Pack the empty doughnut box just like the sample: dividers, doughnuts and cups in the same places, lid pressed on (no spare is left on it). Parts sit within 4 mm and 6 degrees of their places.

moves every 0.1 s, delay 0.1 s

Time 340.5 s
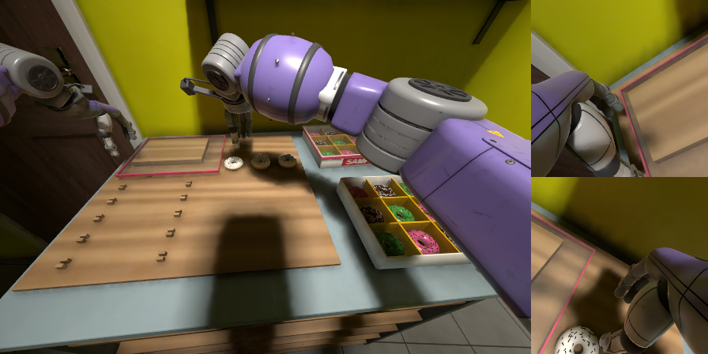C541 R473562367499600499502501600049t515515624i521579625m504579625r488580622e536523301 L394564362501600499516499401080t515500625i524406626m506406625r490460566e387520264

R480515513 L492510506
R489514510 L494509503
R494510506 L497506502
R498505502
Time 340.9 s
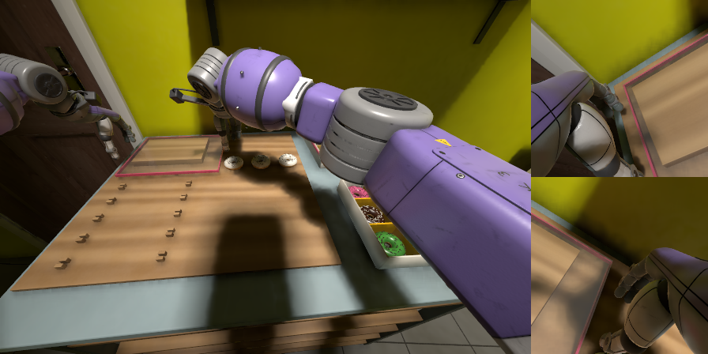C541 R467568371500600499501501600049t515515624i521579625m504579625r488580622e526526299 L391567363501600499516499401080t515500625i524406626m506406625r490460566e388521265

L500501501
hold
hold
hold
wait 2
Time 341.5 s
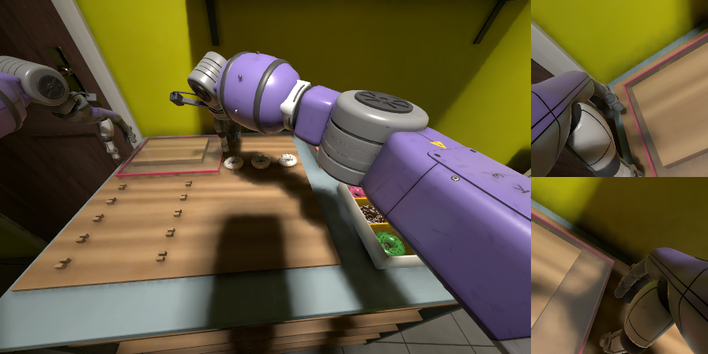C541 R467568371500600500501500600049t515515624i521579625m504579625r488580622e527526299 L391568364500600500516499401080t515500625i524406626m506406625r490460566e389521265

L499500500
hold
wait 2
R499500501
R499501501 L500501500
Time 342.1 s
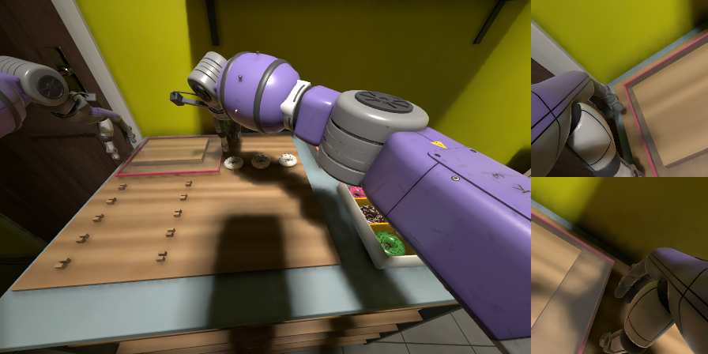C541 R467568371500600500501500600049t515515624i521579625m504579625r488580622e526526299 L391568364500600500516499401080t515500625i524406626m506406625r490460566e388521265

R499502501 L500503501
R499504501 L500504502
R498504502 L500504502
R497504502 L500504502501499501500
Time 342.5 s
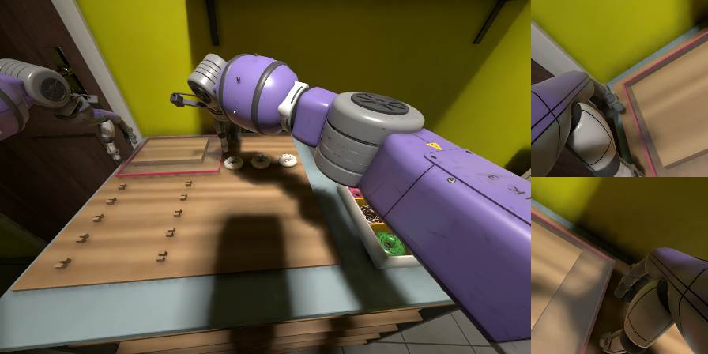C541 R467569372500600500501500600049t515515624i521579625m504579625r488580622e525527299 L391569364500600499516499401080t515500625i524406626m506406625r490460566e389522266

R497504501 L500504502
R498505501 L500505502
R500505501 L500505502
R500505501 L500505501
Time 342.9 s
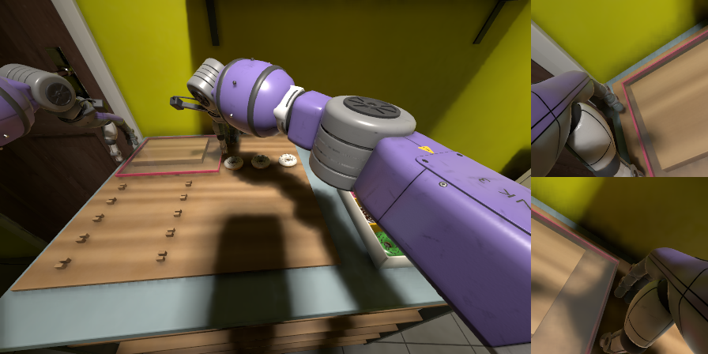C541 R466571372500600500501500600049t515515624i521579625m504579625r488580622e524528298 L391571365500600500517500402080t515500625i524406626m506406625r490460566e389523266

R500505500 L500505501
R500505500 L500506500
R500504500 L500505500
R500503500 L500504500
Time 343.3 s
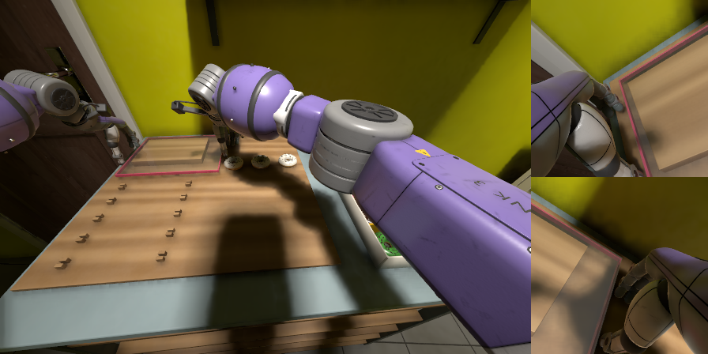C541 R466573372500600500501500600049t515515624i521579625m504579625r488580622e524529299 L391573365500600500517500402080t515500625i524406626m506406625r490460566e389524266

hold
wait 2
L501500500
R499499500 L502499500
R499497500 L502498500
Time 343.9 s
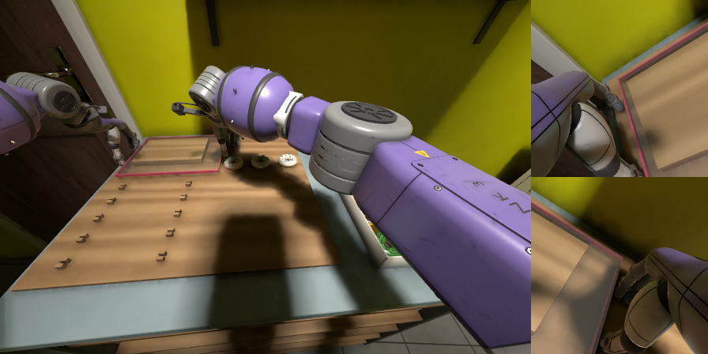C541 R466574372500600500501500600049t515515624i521579625m504579625r488580622e524529299 L391574365500600500517500402080t515500625i524406626m506406625r490460566e389524267

R499496500 L502498500
L502498500
R499499500
hold
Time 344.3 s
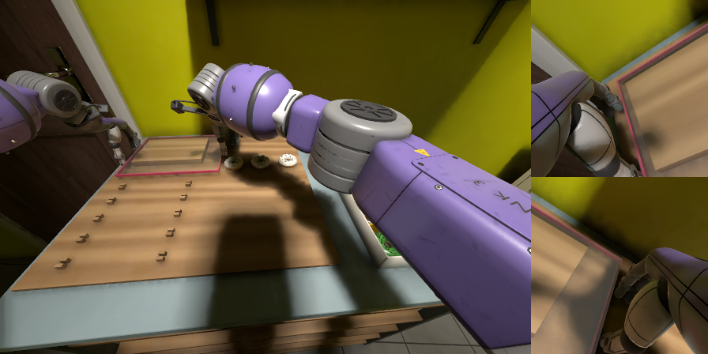C541 R466573372500600500501500600049t515515624i521579625m504579625r488580622e523528298 L392573365500600500517500402080t515500625i524406626m506406625r490460566e389523267

hold
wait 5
R499500499
R498500499 L502500500
R497500500 L503500500
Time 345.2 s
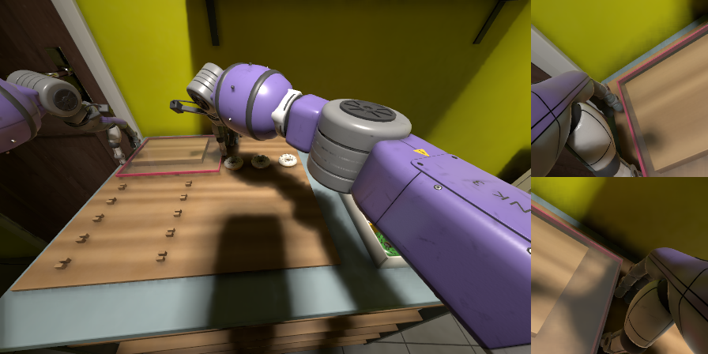C541 R465573372500600500501500600049t515515624i521579625m504579625r488580622e523528298 L392573365500600500517500402080t515500625i524406626m506406625r490460566e389523267

R497500500 L503500500
R496500500 L503500500
L503500500
Rt503499500i501501500
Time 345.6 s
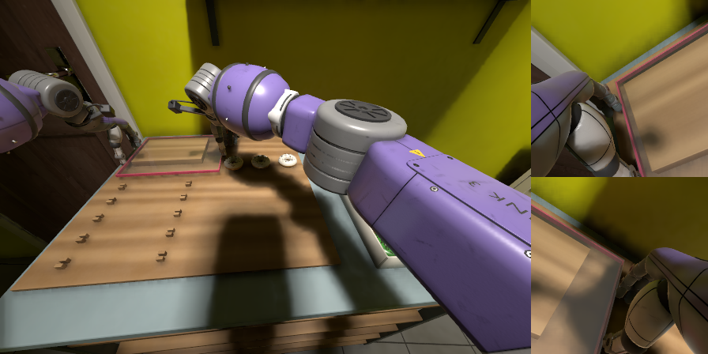C541 R464573372500600500501500600049t513515624i520579625m504579625r488580622e521528298 L393573365499600500518500402079t513500625i523406626m506406625r490460566e389523266

Lt503501500i501499500
R498500499t504499500
L503500501t504501499
Rt504499500
Rt505499501i502500501 Lt505501499i502500499
Lt505501500
hold
R497500499t505499500 Lt505501501
R497499499 L503499500
Rt505499500 L504498500t506501501i502499501
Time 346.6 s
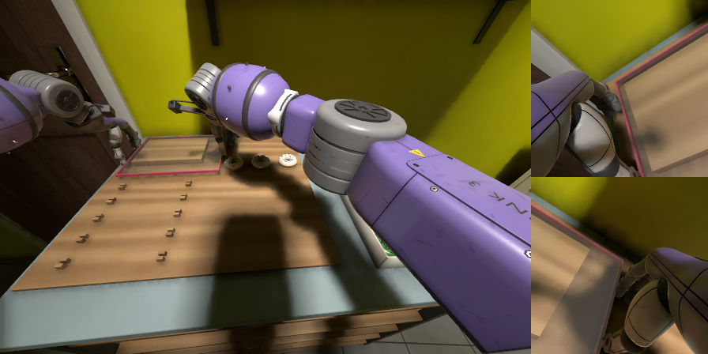C541 R464572372500600500502500600050t514514625i521579626m504579625r488580622e522528298 L393573365499600500518500402080t514501624i523406625m506406625r490460566e389523266

R496497499t506499500 L504496501t506501500
R496495499i501500499 L504495501i503500501
R496493498 L504493501
R497491498 L504491501t506501500
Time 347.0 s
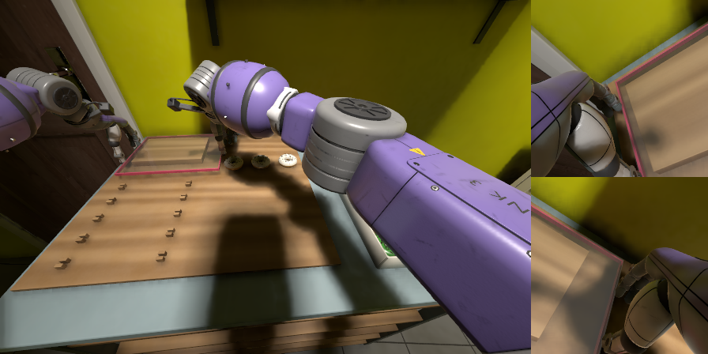C541 R464571372500600500502500600050t514514624i521579625m504579625r488580622e521527298 L393571365499600500518500402080t514500624i524406626m506406625r490460566e389523266

R497490499 L505489501
R496489499t507499500i500501500 L505488501t507501500
R496488498 L504488501i502500499
R496487498 L504487500
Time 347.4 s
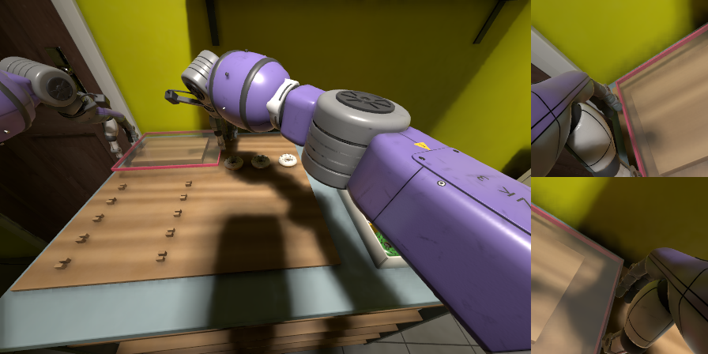C541 R464566372500600500501500600050t514514624i521579625m504579625r488580622e521525297 L393567365499600500518500402080t514500624i524406626m506406625r490460566e390521267

R496488498 L504488500
R496490499 L504489501
R496492499 L504492501t507502500
R496494498t508500500i501500501 L504494501
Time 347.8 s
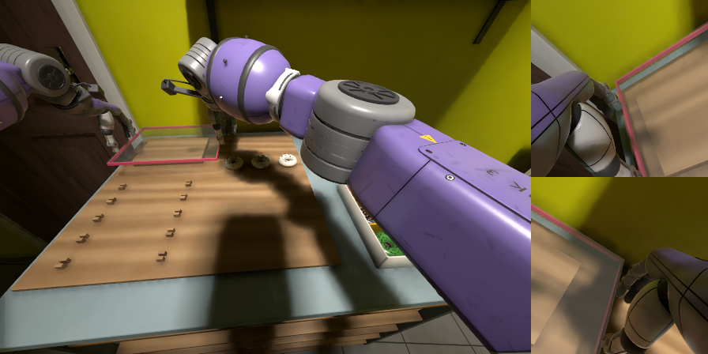C541 R464562372500600500501500600050t514514624i521579625m504579625r488580622e520523297 L393563365499600500518500402080t515500624i524406625m506406625r490460566e390520267

R497496498 L504496501
hold
L505498501i502500501
hold
hold
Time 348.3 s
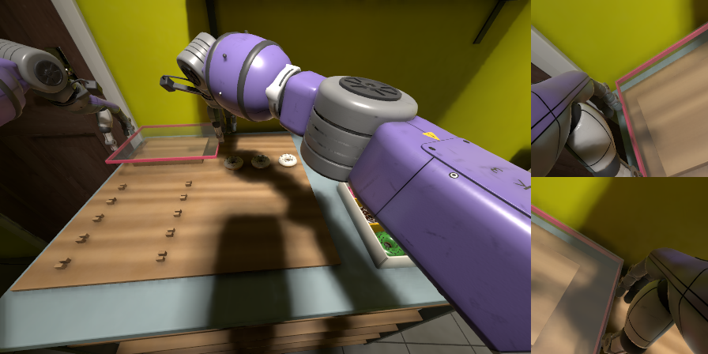C541 R464561372500600500501500600050t514514624i521579626m504579625r488580622e520522297 L393562365499600500518500402080t515501624i524406625m506406625r490460566e390520267

R497500498 L505499501
R499500498i500500499 L507499500i501499500
R501500497t508499500 L509499499
R504500495 L512499498t507501500
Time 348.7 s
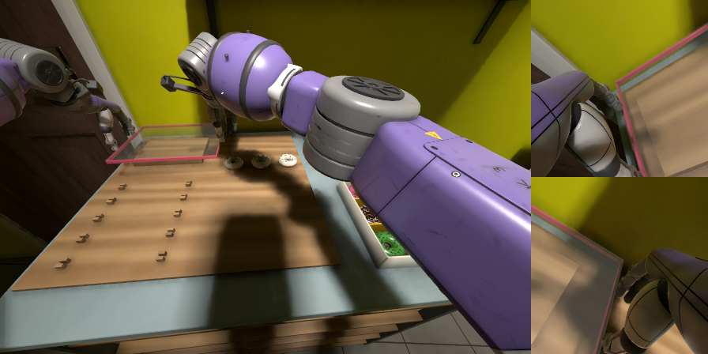C541 R465561372500600500501500600050t514514624i521579625m504579625r488580622e522522298 L394562365499600500518500402080t515501624i524406626m506406625r490460566e390520266

R508500494t509499501 L515499496i502500499
R512500493 L518499495
R515500492 L520499494
R518500491 L522500492t507500501
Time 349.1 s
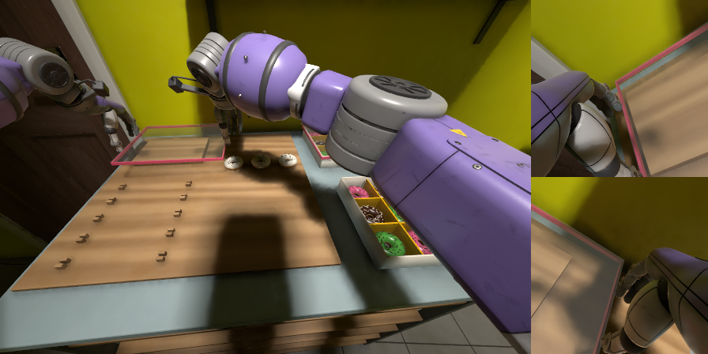C541 R471561370500600500501500600050t515514625i521579625m504579625r488580622e532522300 L399562363499600500517501402080t515501624i524406625m506406625r490460566e389519265

R522500490 L523500491i501499500
R525500490t508500500i501501501 L525500491
R526500490 L526499490
R527500489 L526499489t503502500i500501501
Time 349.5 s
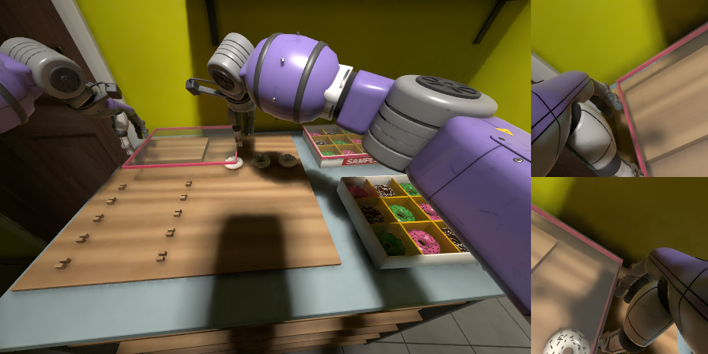C541 R482561366500600501501499600051t518514625i522580626m504579625r488580622e546523301 L408562359499600500517501401080t516500625i525405625m506406625r490460566e387519263

R528499489t505500499i499499499 L526499489t500497500i499503501m500503500r500500499
R529499489t503500499 L526500489t499491501i499506501m500505500r500500497
R529500489i499500500 L526500490t500485501i499508501m500508500
R530500489t499500500 L526499491499501500500t500503499i500497499m500497500r500500501
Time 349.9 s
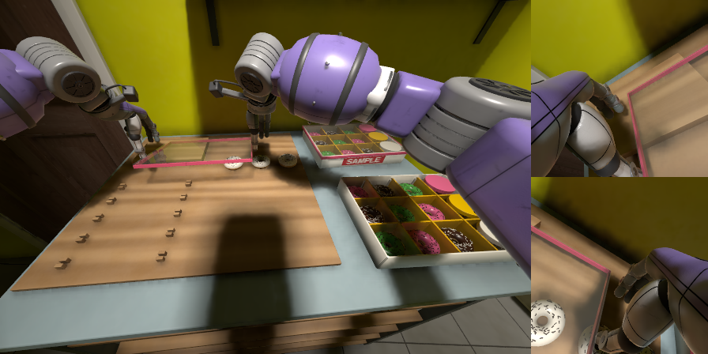C541 R493561361500600501501499600050t521514624i521579625m504579625r488580622e560523300 L419562354499600501517501401067t515493626i524411626m506411625r490460564e387519263

R530500489t496500500 L526499490
R527500489t494500500 L527500490
R525501489 L530501489
R524501490 L530500490
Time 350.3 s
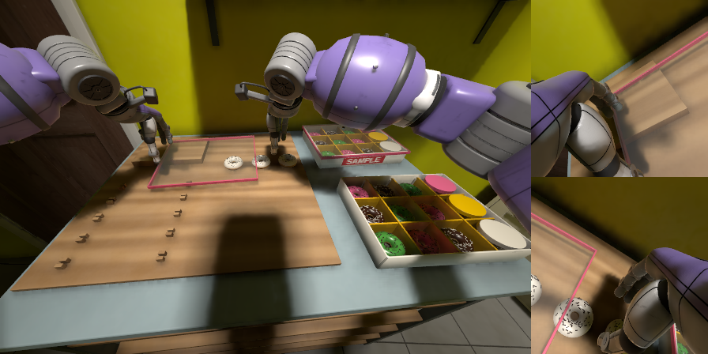C541 R505561356499600500501500600050t516514624i521580626m504579625r488580622e572524297 L431562350499600500516500401079t515500624i524406625m506406625r490460566e389518265

R524501488500501500500 L530500490
R523500488 L531500490
R523500489 L531500489
R523500489 L530500490
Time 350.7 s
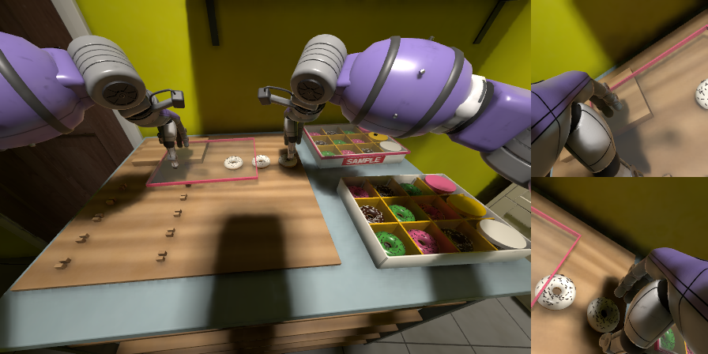C541 R515561352499600501502499600050t515514624i521580626m504579625r488580622e582525292 L444561346499600500516500401080t515500624i524406625m506406625r490460566e393517269

R524500489 L530500490
R524500489 L530500490
R524500489 L530500490
R523500489 L530500489
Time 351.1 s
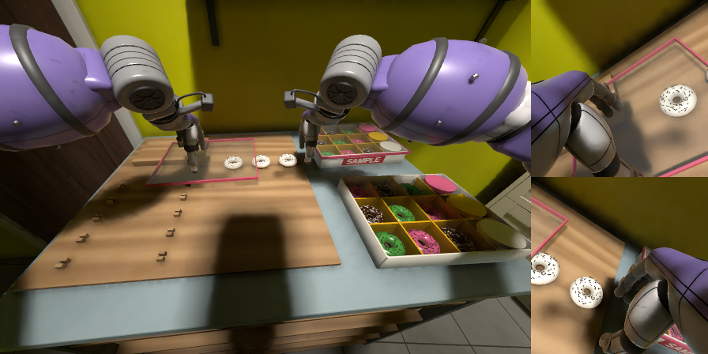C541 R525561347499600501502499600050t515514624i521580626m504579625r488580622e591525286 L457561341499600500516500401080t515500624i524406625m506406625r490460566e398516274

R524500489 L531500489
R524500490 L530501490
R524500490 L530501490
R524500489 L530500489
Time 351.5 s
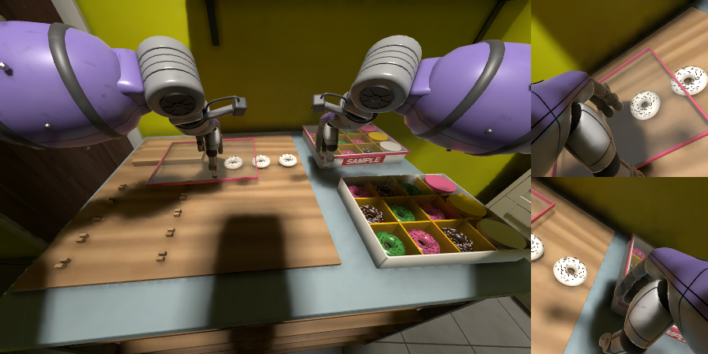C541 R535561342499600501502499600050t515514624i521580626m504579625r488580622e600526279 L470562337499600500516500401080t515500624i524406625m506406625r490460566e405515280

R523500489 L530499489
R524500489 L531500489
R524500490 L530500491500501500500
R524500490 L529500492
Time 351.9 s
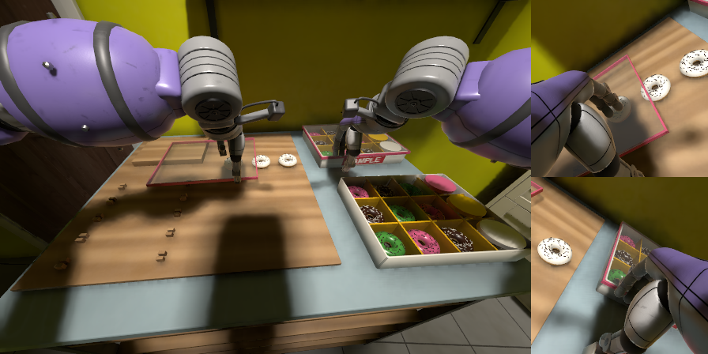C541 R546561338499600501502499600050t515514624i521580626m504579625r488580622e607527271 L483561332499600500516500401080t515500624i524406625m506406625r490460566e414515285

R523500489 L529500491
R523500489 L530500489
R524500489 L530500489
R525500488499501500500 L530500490
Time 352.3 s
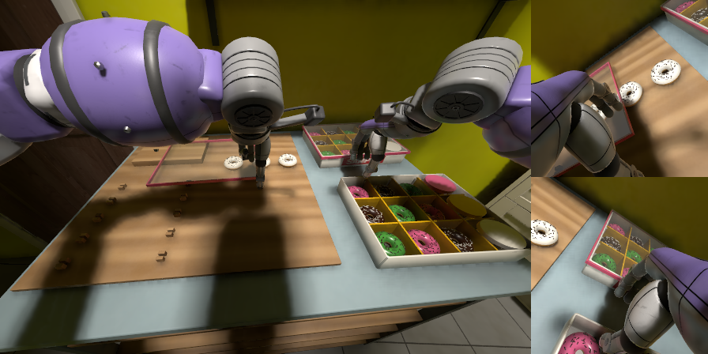C541 R556561333499600501502499600050t515514624i521580626m504579625r488580622e614528261 L495561328499600500515500401080t515500624i524406625m506406625r490460566e425514289

R524500488 L530500490
R524500489 L530500489
R524500489 L529500490
R524500489 L530500490
